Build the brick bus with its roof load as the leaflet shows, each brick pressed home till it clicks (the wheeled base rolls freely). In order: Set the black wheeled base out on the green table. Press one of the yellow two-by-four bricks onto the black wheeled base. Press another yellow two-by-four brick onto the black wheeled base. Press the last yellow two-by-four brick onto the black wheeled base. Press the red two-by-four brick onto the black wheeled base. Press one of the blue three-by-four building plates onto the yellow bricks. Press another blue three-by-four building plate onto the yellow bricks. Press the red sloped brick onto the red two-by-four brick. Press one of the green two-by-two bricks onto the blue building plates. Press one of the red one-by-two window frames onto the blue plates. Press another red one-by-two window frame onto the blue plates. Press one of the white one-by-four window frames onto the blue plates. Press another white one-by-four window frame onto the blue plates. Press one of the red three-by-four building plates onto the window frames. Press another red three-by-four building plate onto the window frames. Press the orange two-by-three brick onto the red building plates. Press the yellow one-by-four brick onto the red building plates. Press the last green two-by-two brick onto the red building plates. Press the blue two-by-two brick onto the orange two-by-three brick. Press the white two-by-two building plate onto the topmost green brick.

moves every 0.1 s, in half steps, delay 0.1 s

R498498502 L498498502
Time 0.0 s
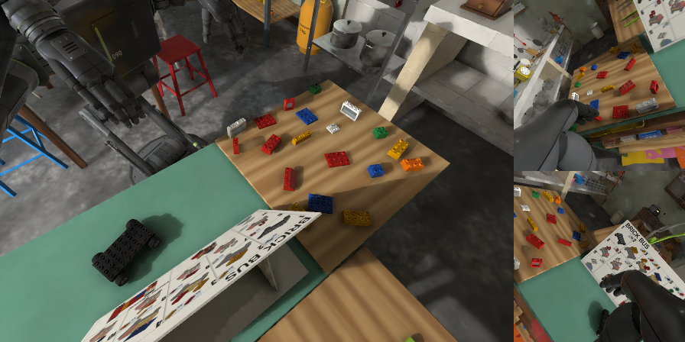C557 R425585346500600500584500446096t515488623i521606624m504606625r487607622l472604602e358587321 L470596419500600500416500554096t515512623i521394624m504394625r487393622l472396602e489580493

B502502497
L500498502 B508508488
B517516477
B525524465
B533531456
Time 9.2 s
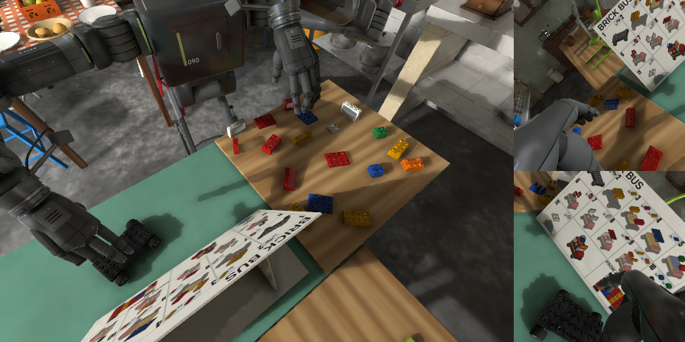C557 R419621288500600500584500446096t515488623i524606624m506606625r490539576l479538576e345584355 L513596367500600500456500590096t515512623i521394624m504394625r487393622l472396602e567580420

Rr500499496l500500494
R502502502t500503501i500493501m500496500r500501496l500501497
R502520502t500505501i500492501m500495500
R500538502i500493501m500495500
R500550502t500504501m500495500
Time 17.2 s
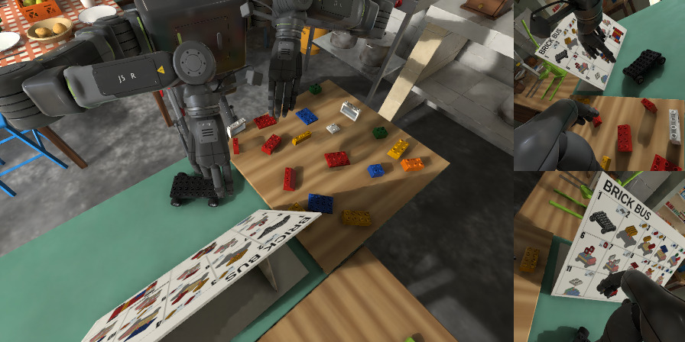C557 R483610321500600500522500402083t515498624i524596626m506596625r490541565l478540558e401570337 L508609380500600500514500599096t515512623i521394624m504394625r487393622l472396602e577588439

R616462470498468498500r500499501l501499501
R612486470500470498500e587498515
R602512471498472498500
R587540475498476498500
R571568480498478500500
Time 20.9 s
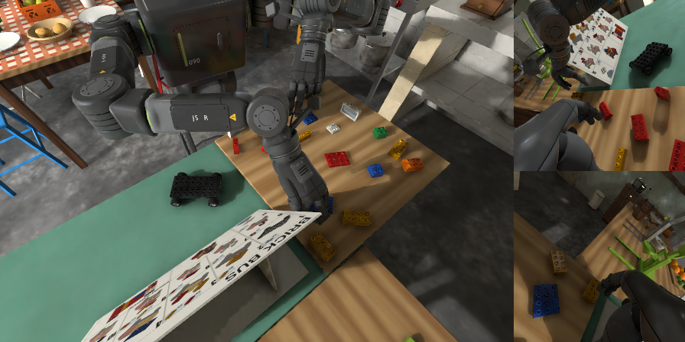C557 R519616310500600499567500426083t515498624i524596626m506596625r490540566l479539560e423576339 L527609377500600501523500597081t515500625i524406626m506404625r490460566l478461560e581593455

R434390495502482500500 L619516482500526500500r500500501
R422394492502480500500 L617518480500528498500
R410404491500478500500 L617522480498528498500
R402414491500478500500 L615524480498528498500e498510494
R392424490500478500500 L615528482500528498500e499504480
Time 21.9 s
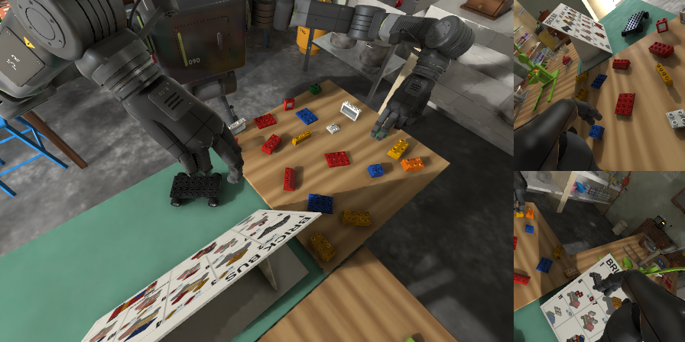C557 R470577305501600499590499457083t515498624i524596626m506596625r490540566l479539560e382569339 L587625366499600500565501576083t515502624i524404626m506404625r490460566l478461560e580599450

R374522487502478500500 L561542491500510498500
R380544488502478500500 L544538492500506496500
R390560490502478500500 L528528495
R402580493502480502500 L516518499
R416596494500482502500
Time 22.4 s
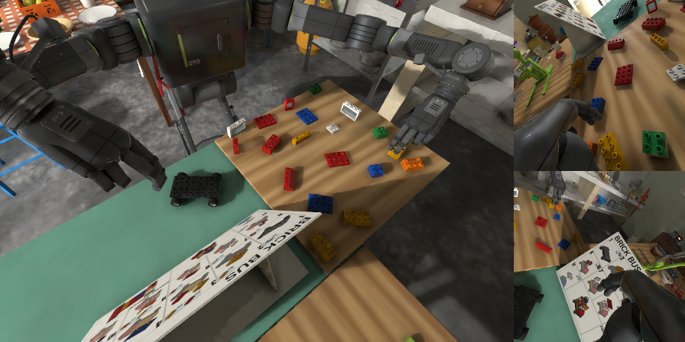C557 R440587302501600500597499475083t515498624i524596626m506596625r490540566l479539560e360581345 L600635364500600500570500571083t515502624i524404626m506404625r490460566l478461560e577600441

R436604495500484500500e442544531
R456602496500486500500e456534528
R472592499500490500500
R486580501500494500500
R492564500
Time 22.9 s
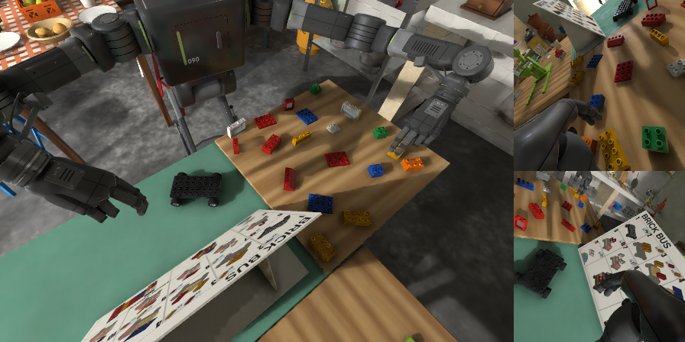C557 R427612301500600499599499488083t515498624i524596626m506596625r490540566l479539560e349590352 L601635364500600500570500571083t515502624i524404626m506404625r490460566l478461560e577599441

R496548500
R498530502500500500500
hold
hold
hold
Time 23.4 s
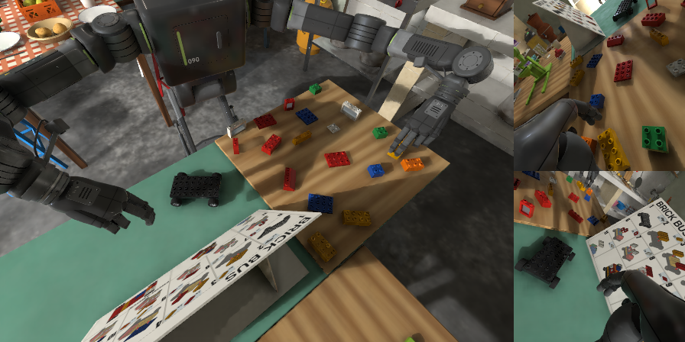C557 R426622301500600500599500488083t515498624i524596626m506596625r490540566l479539560e348592353 L601635364500600500570500571083t515502624i524404626m506404625r490460566l478461560e577599441

hold
hold
R498498502 L500498502
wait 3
L502512502
L504528500
L502534500
L500528502
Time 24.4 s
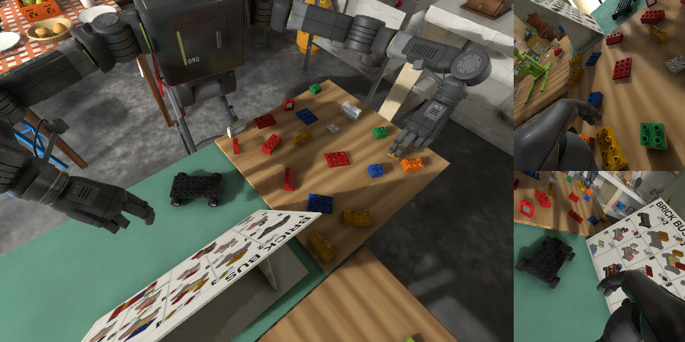C557 R426622301500600500599500488083t515498624i524596626m506596625r490540566l479539560e348592353 L601639364500600500570500571083t515502624i524404626m506404625r490460566l478461560e577600440

L500516504
hold
hold
Lt500497500i500502500m500503500
L498500500t500491500i500508500m500508500
Lt500488500i500511500m500512500
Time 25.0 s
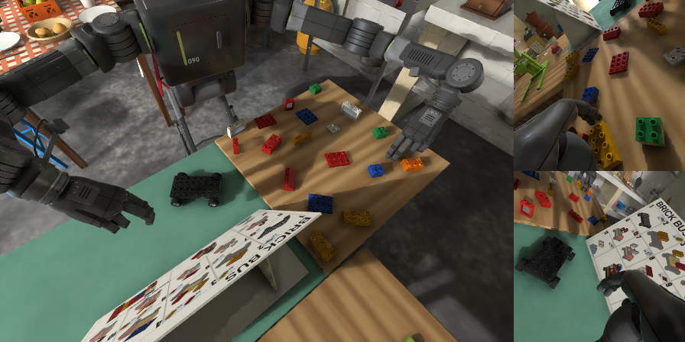C557 R426622301500600500599500488083t515498624i524596626m506596625r490540566l479539560e348592353 L601643364500600500570500571080t515500624i524405626m506405625r490460566l478461560e576602440

Lt500488500i500511500m500512500
Lt500488500i500511500m500512500
Lt500494500i500503500m500503500r500500499
Lt501478497i499510499m500510498r500500497l501499498
L500498504t503464491i498517497m500517495l501499497
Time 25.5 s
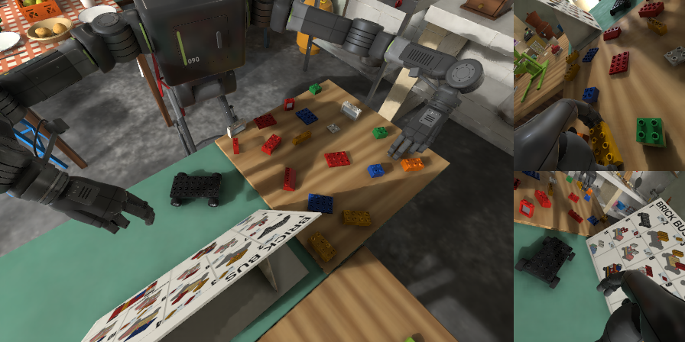C557 R426622301500600500599500488083t515498624i524596626m506596625r490540566l479539560e348592353 L601643364500600500570500571057t515489624i524417626m506417626r490460566l478461559e576602440

L500494504t503460489i498521497m500521495r500500497
L498484502t503461488i498522496m500521494r500500497l501499497
L494470500t503461488m500522494r500500497
L480464497t503462489i499521497m499521495r500500497l501499498
L458468492500498500500t502464490i499519497m499519495r500500497l500500498
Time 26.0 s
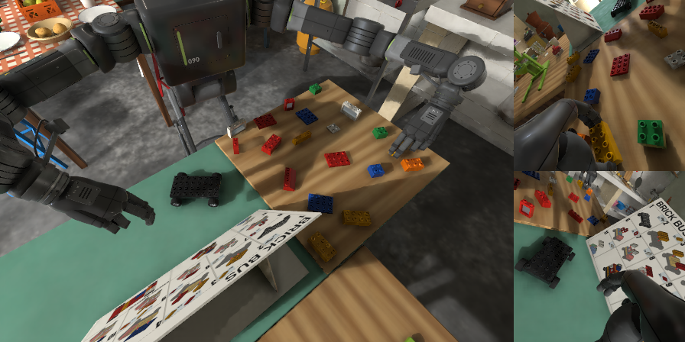C557 R426622301500600500599500488083t515498624i524596626m506596625r490540566l479539560e348592353 L601640364500600500570500571052t516485624i523419625m506419625r490460562l479460555e577601441

L433474486500494502500t502467492i499517498m499517497l500500498
L409478481500490502500t502471493i499515498m500515497r500499497l500500498
L393480476500488500500t501473494i499514498m500514497l500499498
L385482474500486500500t501474495e505504520
L381486474500482502500t502472495r500499499
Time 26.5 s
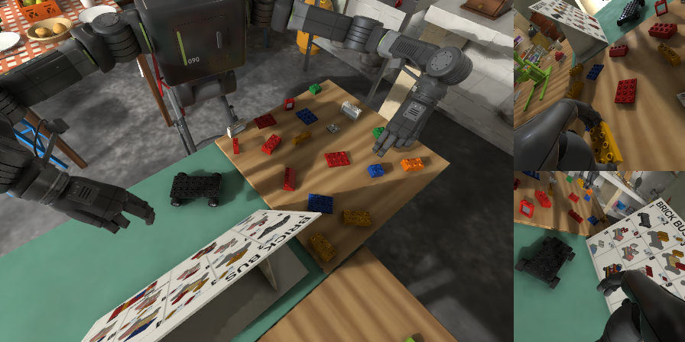C557 R426622301500600500599500488083t515498624i524596626m506596625r490540566l479539560e348593353 L580633359500600500565500576055t515488624i524418625m506418625r490459558l479459552e578603447

L381490474500482502500t502466492i499516498m499517496l500499499
L381490474500480502500t503461491i499518498m499518496r499499499
R500498502 L381492476500480500500t504458488i499520497m499520495r499499499
L381492476498480500500t504456487i498521497m500521494
L381494474498478502500t504455487m500522494r500499499e488496457
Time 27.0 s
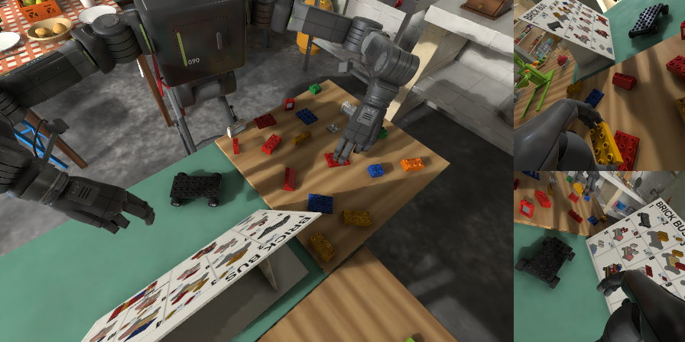C557 R426622301500600500599500488083t515498624i524596626m506596625r490540566l479539560e348593353 L549631352501600501551499586057t515489625i524417625m506417626r490458556l478458551e577604443

L381494474500478502500t503456487i498522496
L383496474500478500500
L381496474500478500500t503458488m499521494
L383498474500478502500t503459489i499520497m499520495
L381498476500478502500t503461490i499519497m499519495
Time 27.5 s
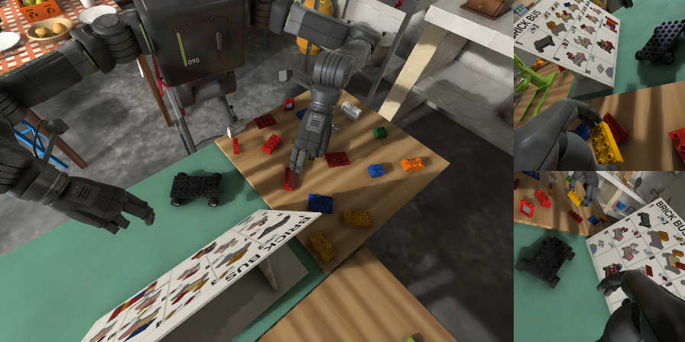C557 R426622301500600500599500488083t515498624i524596626m506596625r490540566l479539560e348593352 L521631345500600500535499594057t516489625i523417625m506417626r490457556l478458551e572603430

L381498476498478500500
L383498476498478500500t502462491i499518498e434492412
L383500476500480500500m500518496e426490414
L385500474500482500500e416492418
L385502474500484500500t502463491e408494421
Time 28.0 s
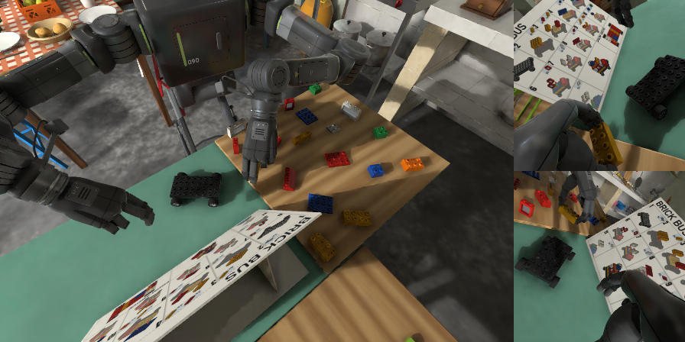C557 R426622301500600500599500488083t515498624i524596626m506596625r490540566l479539560e348593353 L490631338500600500516500599057t516489625i524417625m506417626r490457556l478458551e557602408

L387502476498484500500e403494431
L391506478498486500500e403494441
L401504481498488500500t503462490i499519497m499519495e408494451
L415506484e424480462
L435504487e445464475
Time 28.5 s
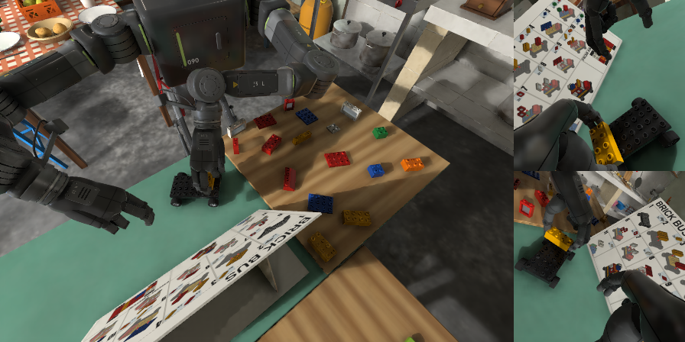C557 R426622301500600500599500488083t515498624i524596626m506596625r490540566l479539560e348593352 L459633331500600500502500600057t516489624i524417625m506417626r490457556l478458551e529600389

L454504492e461458484
L474504497500498502500e476470491
L490500499
hold
hold
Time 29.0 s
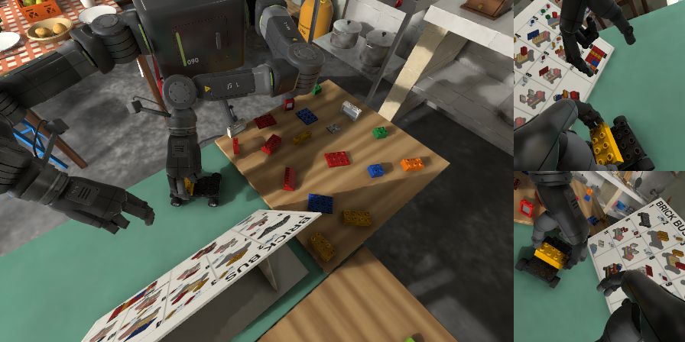C557 R426622301500600500599500488083t515498624i524596626m506596625r490540566l479539560e348593352 L450634329500600500501500600057t516490624i524417625m506417626r490457556l478458551e523593387

hold
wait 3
L504498504
hold
hold
L500498502
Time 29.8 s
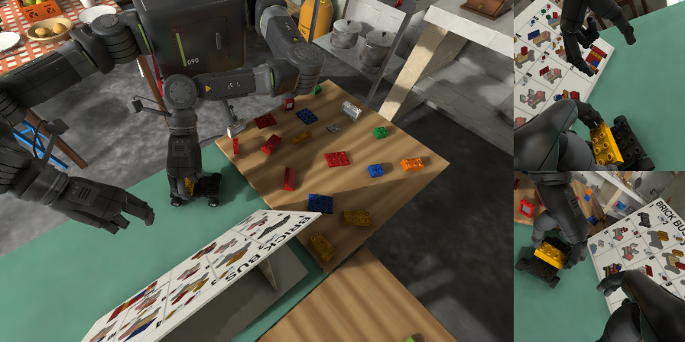C557 R426622301500600500599500488083t515498624i524596626m506596625r490540566l479539560e348593352 L450634329500600500501500600057t516490624i524417625m506417626r490457556l478458551e524593387

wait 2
L500500504498502496500e496490498
L500502506496502494500e496482498
L500504506
L502508504e500488500
L502510502e500492500
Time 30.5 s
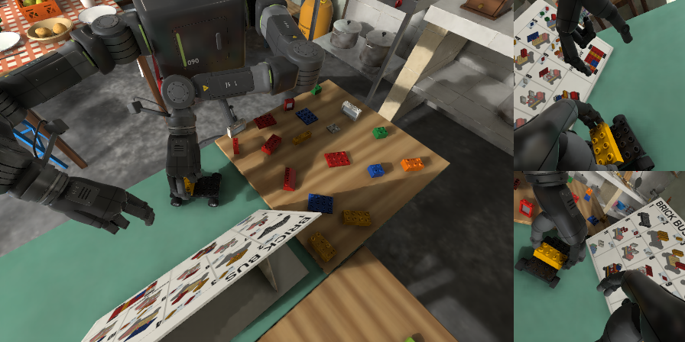C557 R426622301500600500599500488083t515498624i524596626m506596625r490540566l479539560e348593352 L450635330502600499502501600057t516490624i524417625m506417626r490457556l478458551e523591387

L502510502
L502514504
L502518502502500500500
L502524502
L502530502
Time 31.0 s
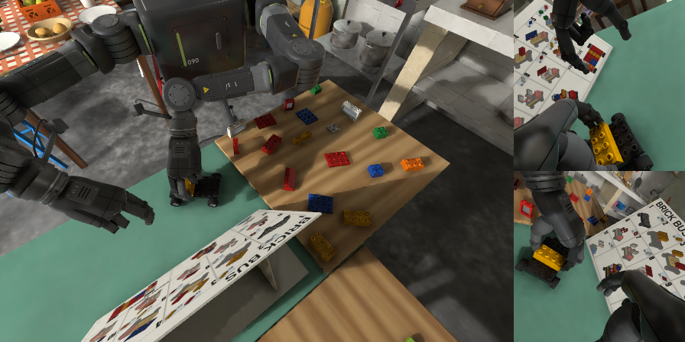C557 R426622301500600499599500488083t515498624i524596626m506596625r490540566l479539560e348593352 L450637330502600499502501600057t515490624i524418625m506418625r490457556l478458551e523591387

L502530504t503460491i498520498m500519496
L502520504t503459490i498520497
L502500504
L502488504500500500500
L502486504498500500500
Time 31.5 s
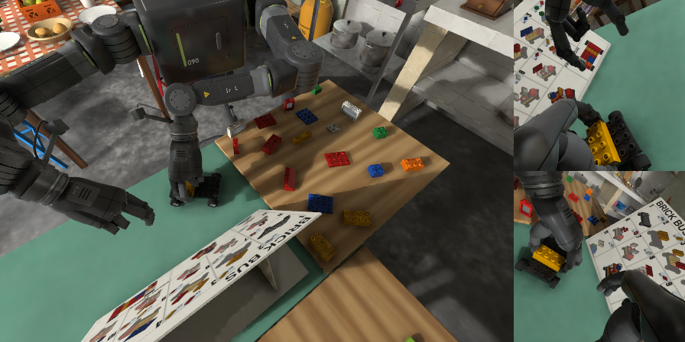C557 R426622301500600500599500488083t515498624i524596626m506596625r490540566l479539560e348593352 L450639330502600499502501600057t515490624i524418625m506418625r490457556l478458551e523592387

hold
hold
hold
hold
Lt501479498i499510499m500510498
Lt500501500i500501500m500501500
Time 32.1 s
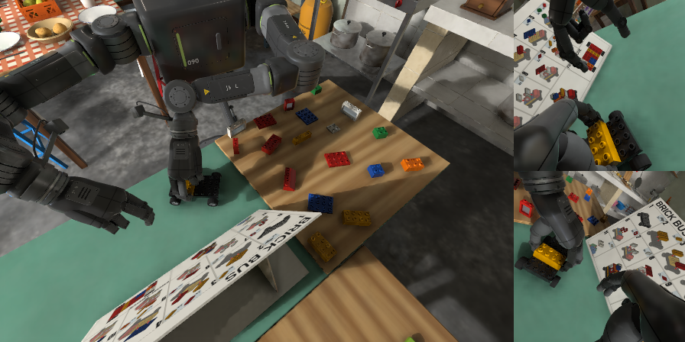C557 R426622301500600500599500488083t515498624i524596626m506596625r490540566l479539560e348593352 L450638330502600498502501600057t515490624i524418625m506418625r490457556l478458551e524591387

Li500499500m500499500
Lt500501500i500498500m500498500
Li500497500m500497500
Lt500501500i500497500m500497500
Lt500507500i500492500m500492500r500500503l500502503
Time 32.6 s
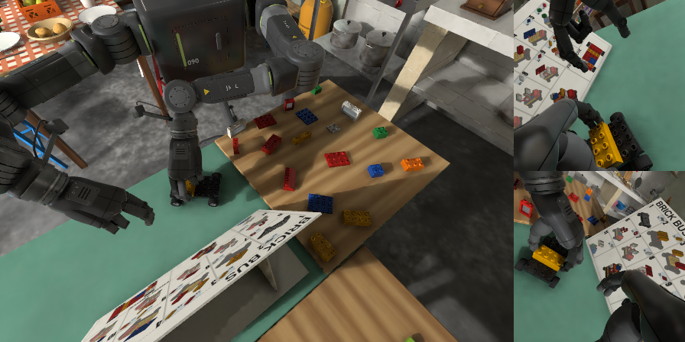C557 R426622301500600500599500488083t515498624i524596626m506596625r490540566l479539560e348593352 L450638330502600498502501600064t515494624i524415625m506415626r490457556l478458551e524591387

Lt500511500i500488500m500488500r500501504l500501503
Lt500509500r500502507l501502506
Lt500504500i500496500m500495500l500501504
Lr500500504l500500503
Lt500499500r500500502l500500502
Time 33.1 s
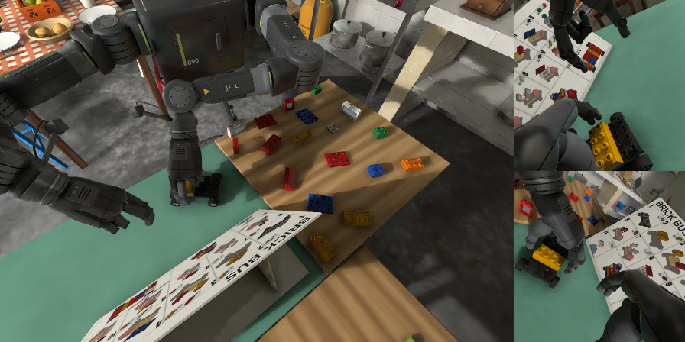C557 R426622301500600500599500488083t515498624i524596626m506596625r490540566l479539560e348593352 L450638330502600498502501600085t515503624i524404625m506403626r490459563l478460557e524591387

Lr500500502
hold
Lr500500502l501500501
Lr500501501
L500484502
L500464502l500501501
L506452502
L516454501e508464504
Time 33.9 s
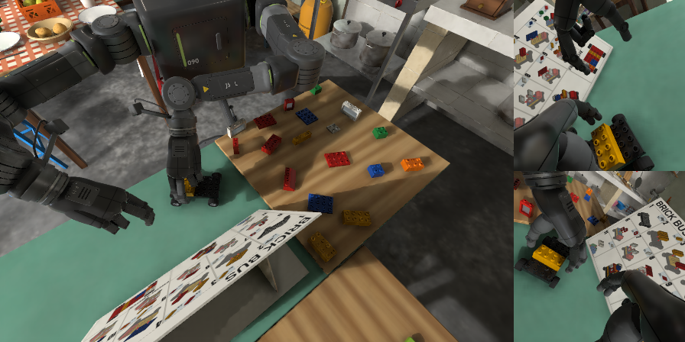C557 R426622301500600500599500488083t515498624i524596626m506596625r490540566l479539560e348593352 L450633330502600498502502600084t515503624i524404626m506403626r490460566l479461559e524589387

L536458496500494500500e521448511
L561462491500484500500e531454516
L589464487500472500500e539470518
L609464482500462502500e547480522
L623466478500454502500e543480522
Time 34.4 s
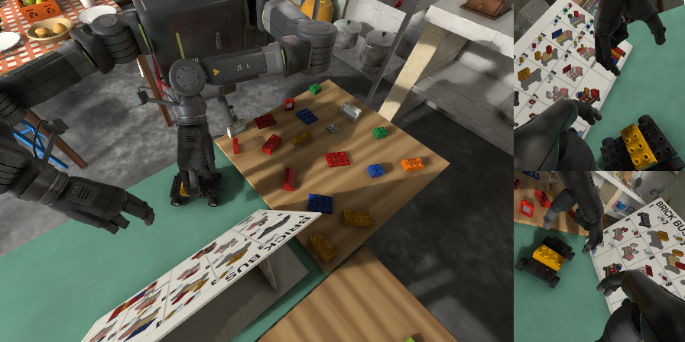C557 R426622301500600500599500488083t515498624i524596626m506596625r490540566l479539560e348593352 L462625327502600499491502600084t515503624i524404626m506403626r490460566l479461560e530580390

L629472479500446500500
L629476479500442500500
L631480479500440500500
L631484479500438500500
L631488479500436500500e510494507
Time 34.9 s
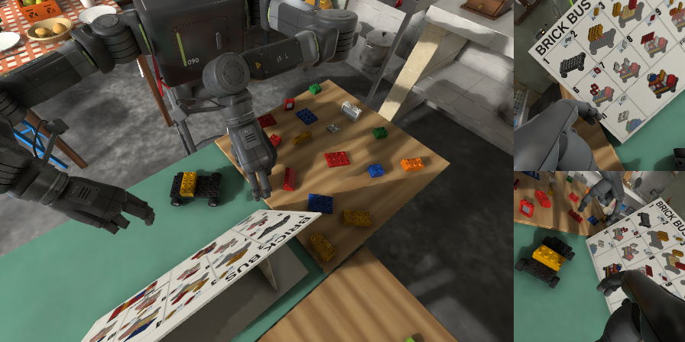C557 R426622301500600500599500488083t515498624i524596626m506596625r490540566l479539560e348593352 L495618321501600500446501584084t515503624i524404626m506403626r490460566l479461560e541577396

L631492477500438500500e502494502
L629498477500438500500e496498500
L629506479500440500500
L627516479498444500500
L623526480498450500500
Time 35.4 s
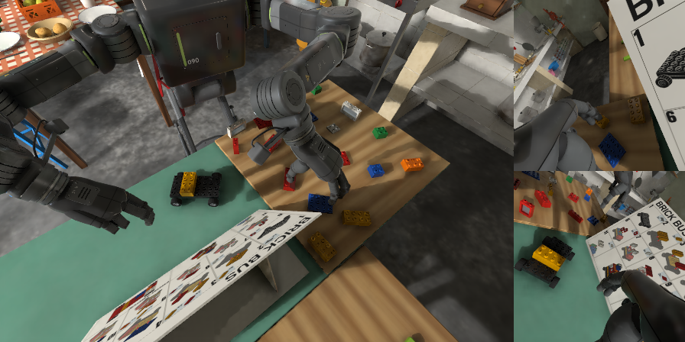C557 R426622301500600500599500488083t515498624i524596626m506596625r490540566l479539560e348593353 L532618314500600501408500538084t515503624i524404626m506403626r490460566l479461560e541577396

L613540482498456498500
L591550485500466498500
L563556491498476498500
L536554496498486498500
L518546499
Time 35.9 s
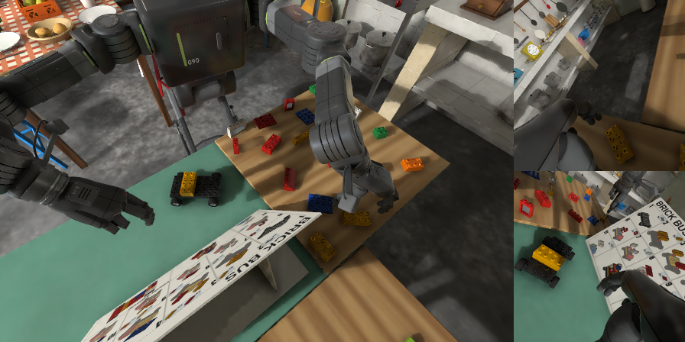C557 R426622301500600500599500488083t515498624i524596626m506596625r490540566l479539560e348593353 L555628310500600500400499508084t515503624i524404626m506403626r490460566l479461560e534583391

L506530500
L502512502
hold
hold
hold
hold
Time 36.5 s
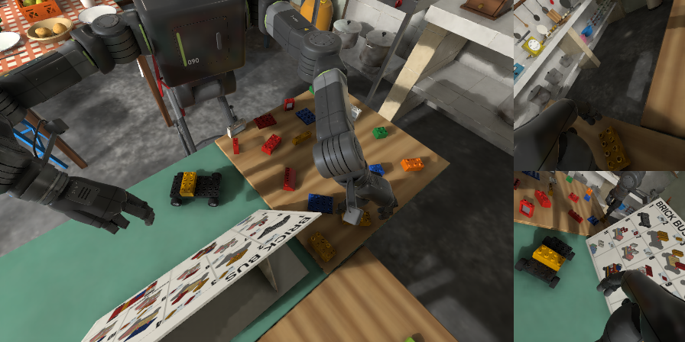C557 R426622301500600500599500488083t515498624i524596626m506596625r490540566l479539560e348593353 L557635309500600500400500506084t515503624i524404626m506403626r490460566l479461560e533588391

L498500504
hold
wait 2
L502512504
L502528502
L502536502
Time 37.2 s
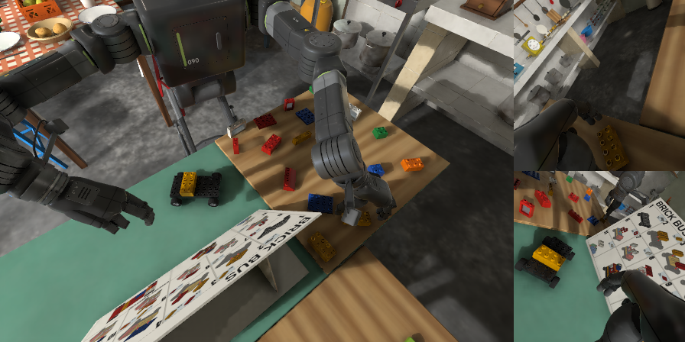C557 R426622301500600500599500488083t515498624i524596626m506596625r490540566l479539560e348593353 L557638309500600500400500506084t515503624i524404626m506403626r490460566l479461560e533589391

L502528502
L502516504
hold
L500498504
L500498504
hold
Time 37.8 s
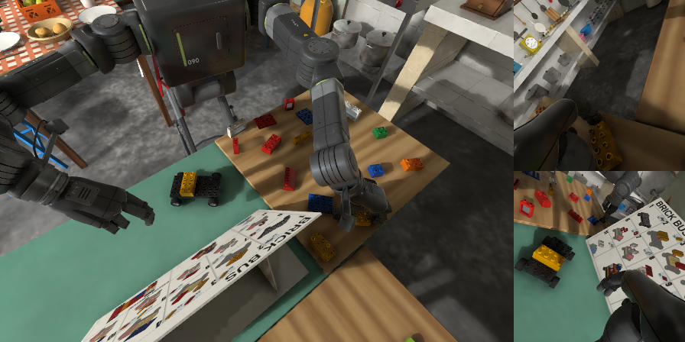C557 R426622301500600500599500488083t515498624i524596626m506596625r490540566l479539560e348593353 L557643309500600500400500506084t515503624i524404626m506403626r490460566l479461560e533592391

Lt500494500i500505500m500505500
L500500504500500502500t500488500i500511500m500511500
Lt500487500i500511500m500511500
Lt500488500i500511500m500512500
Lt500494500m500508500
Lt501486499i499507500m500507499r500499499l501500499
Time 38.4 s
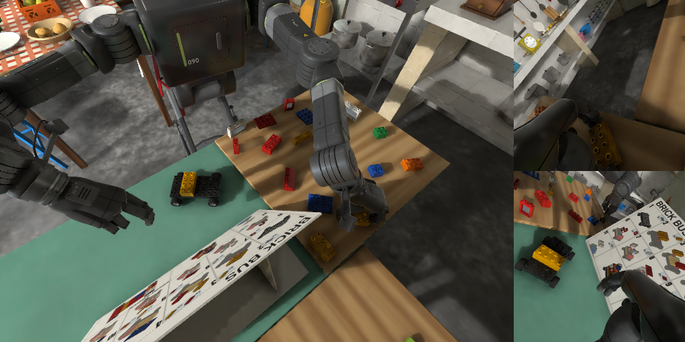C557 R426622301500600500599500488083t515498624i524596626m506596625r490540566l479539560e348593353 L557643309500600500400500506059t515490624i524416626m506416626r490460566l478461560e533592391

Lt502470494i499514498m500514496r500500497l501500497
Lt503458489i498521497m499520495
L500496502t503460488i499522496m499521494r500500497
L500488504t503460488r500500497l501499498
L500470504i499522496m500521495r500500497l501499498
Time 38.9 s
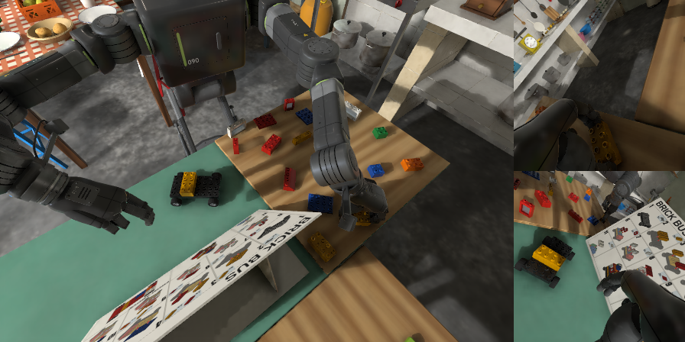C557 R426622301500600500599500488083t515498624i524596626m506596625r490540566l479539560e348593353 L557643309500600500400500506051t515485624i524419625m506419625r490460562l479461557e533591391

L498450506500502500500t503463490i498520497m500519496r500500497l501499498
L484430507500512500500t502466491i498518497m500517496r500500497l500500498
L465422510500522500500t502470493i498516498m499515497l500500498
L439424517500534500500t502473494i499514498m499514497r500499498l500500498e541456526
L415436522500542500500t502475495i499513498m500513497r500499498l500499498
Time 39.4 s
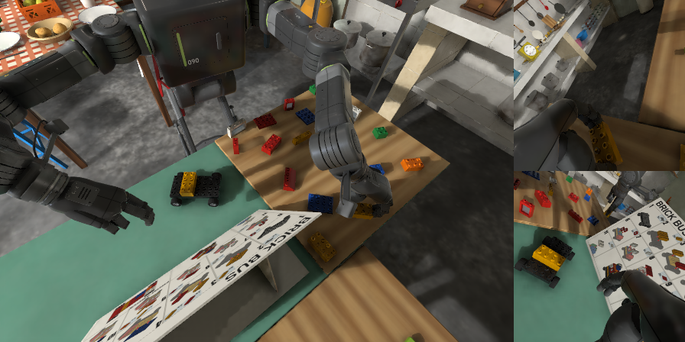C557 R426622301500600500599500488083t515498624i524596626m506596625r490540566l479539560e348593353 L552628310500600500401500517054t515487624i523419625m506418625r490460558l479460553e540583394

L398454527500548500500
L386470528500554502500t502471494i499514498m500514497r499499499
L380484528500558502500t502465492i499517498m499516496l500499499
L380496528502560502500t503460489i499520497m499519495r499498499e510494509
L378504528502562502500t504456488i498521497m500521495
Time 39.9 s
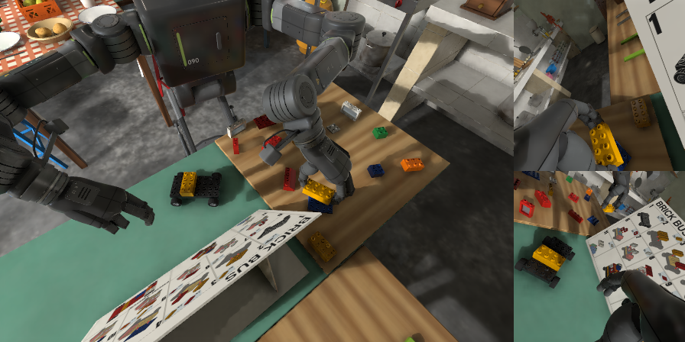C557 R426622301500600500599500488083t515498624i524596626m506596625r490540566l479539560e348593353 L527619315500600499416501555056t515489624i524418625m506418625r490459557l479459552e546579399

L380508528500562502500t504455487i498523496m500522494
L380514528500562502500
L382520528500560500500t504456487i498522496
L382522528500558500500t504457488m499521494
L382526528500554502500t503458489i498521497m499520495e473512481
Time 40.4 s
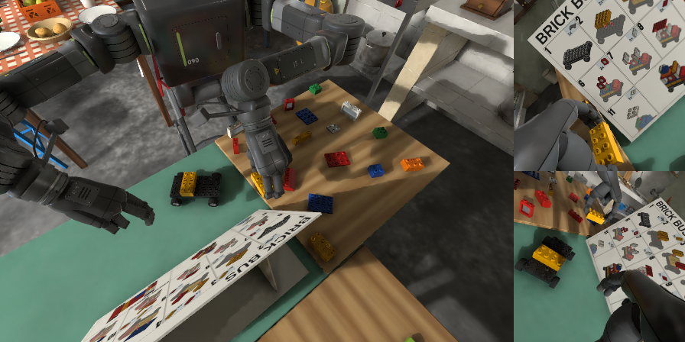C557 R426622301500600500599500488083t515498624i524596626m506596625r490540566l479539560e348593353 L493623323501600500462500593057t516490624i524418625m507418625r490457556l478458551e544582397

L388528526500548502500
L399530525500540502500t503460490i499520497m500519495
L413530521500530502500t503461490
L429528518500520502500
L447522513500512500500t503462491
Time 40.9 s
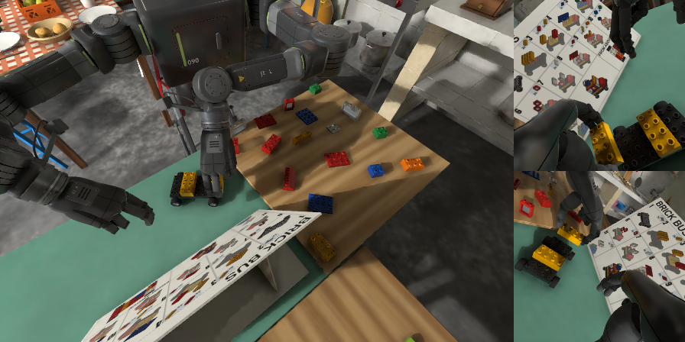C557 R426622301500600500599500488083t515498624i524596626m506596625r490540566l479539560e348593352 L466631329500600500498500600057t516490624i524418625m507418625r490457556l478458551e535587392

L463516510500504500500
L482508505
L496502504
hold
hold
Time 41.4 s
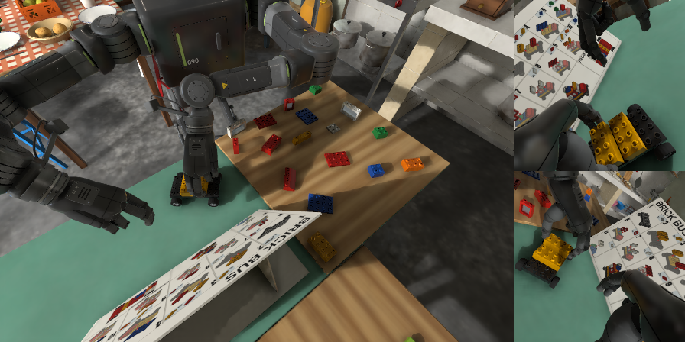C557 R426622301500600500599500488083t515498624i524596626m506596625r490540566l479539560e348593352 L460634330500600500501500600057t516490625i524418625m507418625r490457556l478458551e532588390

hold
hold
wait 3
L496498500498500500500
L492500500498500498500
L494504502498500498500
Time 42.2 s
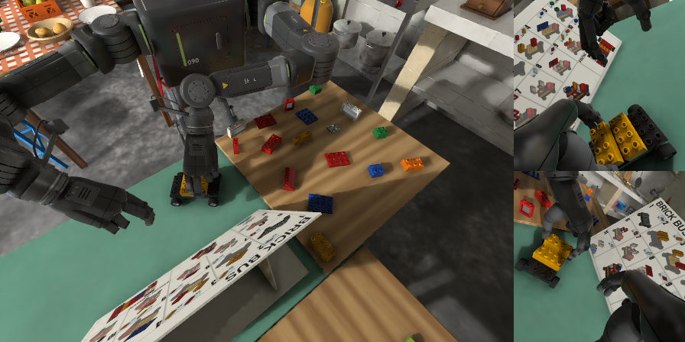C557 R426622301500600500599500488083t515498624i524596626m506596625r490540566l479539560e348593352 L459634330500600500501500600057t516490625i524418625m507418625r490457556l478458551e531588390

L498504502
L500504504
L500502502
L500502502
L502502502
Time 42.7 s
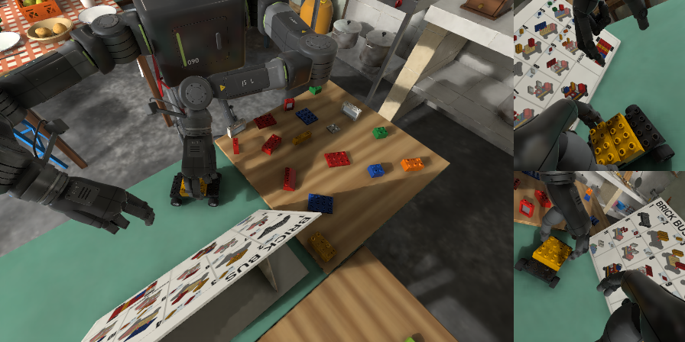C557 R426622301500600500599500488083t515498624i524596626m506596625r490540566l479539560e348593352 L459636329501600499501501600057t516490625i524418625m507418625r490457556l478458551e531589390

L502504504
L502508504
L500512504
L500520502
L502526502502500500500t503460490
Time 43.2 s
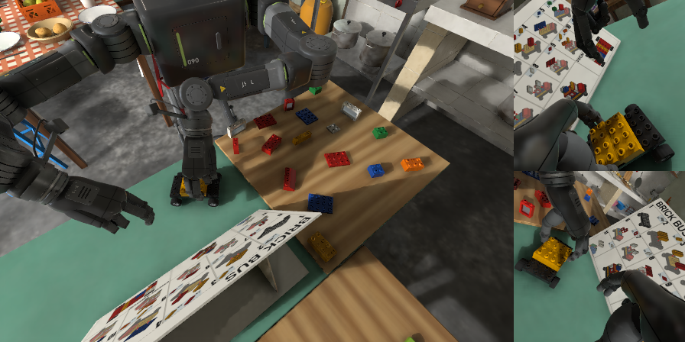C557 R426622301500600499599500488083t515498624i524596626m506596625r490540566l479539560e348593352 L458636329500600498501502600057t516490624i524418625m507418625r490457556l478458551e531590390

L502532502e496510498
L504532504504500498500t502457489i498521497m499520495
L502524504
L502500504500500500500
L502486504
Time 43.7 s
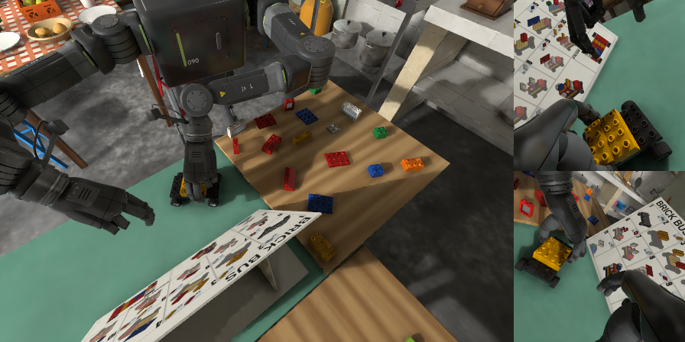C557 R426622301500600500599500488083t515498624i524596626m506596625r490540566l479539560e348593352 L458639329501600500501500600057t515490624i524418625m506418625r490457556l478458551e531590389

L502484504498500500500
hold
hold
hold
Lt503468494i499516498m500516497
Lt501489499i500506499m500505499
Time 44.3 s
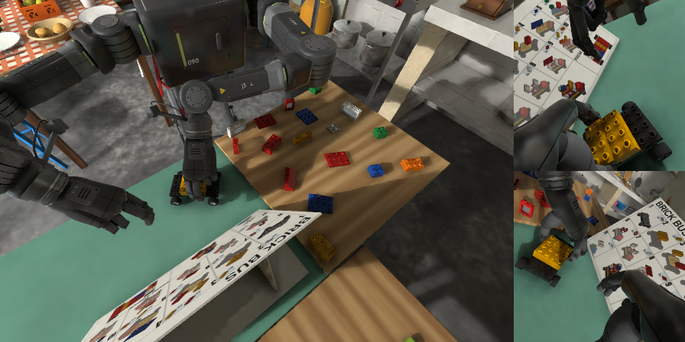C557 R426622301500600500599500488083t515498624i524596626m506596625r490540566l479539560e348593352 L459638330501600499501501600057t515490624i524418625m506418625r490457556l478458551e531589390

L502496502t500501500i500499500m500499500
Lt500501500i500499500
Lt500501500i500498500m500498500
Lt500501500i500498500m500498500
Lt500505500i500494500m500494500r500501501l500501501
